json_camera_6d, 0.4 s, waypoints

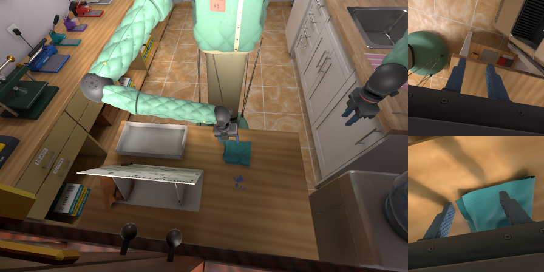R 131 23 972, 30 53 80, 94 -3 -33, 75. L 582 -69 761, 5 52 85, -8 85 -52, 33. Base. Camera 868, -5 -53 -85
{"right": {"position": [0.131, 0.023, 0.972], "rotation": [0.148, -0.849, 0.507, 0.943, -0.033, -0.330], "gripper": 0.075}, "left": {"position": [0.582, -0.069, 0.761], "rotation": [0.996, 0.038, -0.084, -0.076, 0.850, -0.521], "gripper": 0.033}, "base": [0.000, 0.000, 0.000]}

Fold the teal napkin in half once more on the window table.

{"right": {"position": [0.146, 0.025, 0.970], "rotation": [0.144, -0.851, 0.505, 0.942, -0.038, -0.333], "gripper": 0.075}, "left": {"position": [0.583, -0.069, 0.761], "rotation": [0.996, 0.037, -0.083, -0.075, 0.850, -0.521], "gripper": 0.033}, "base": [0.000, 0.000, 0.000]}
